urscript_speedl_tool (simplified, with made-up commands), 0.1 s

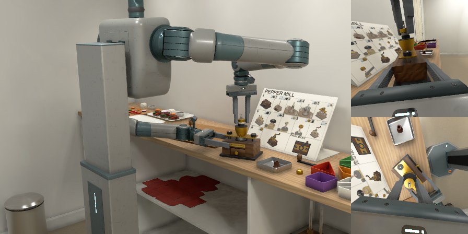R 286 440 1836, 0 100 0, -98 0 -21, 42. L 243 549 1862, 87 9 -48, -48 0 -88, 100. Base. Camera 607, -1 22 98, 100 3 0

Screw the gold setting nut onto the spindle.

right: speedl(in_tool([0.000, 0.010, 0.008, 0.00, 0.00, 0.00]), a=5)
right: rq_move(220)
left: speedl(in_tool([0.000, 0.000, 0.000, 0.00, 0.00, 0.00]), a=5)
left: rq_move(76)
set_base([0.000, 0.000, 0.00])
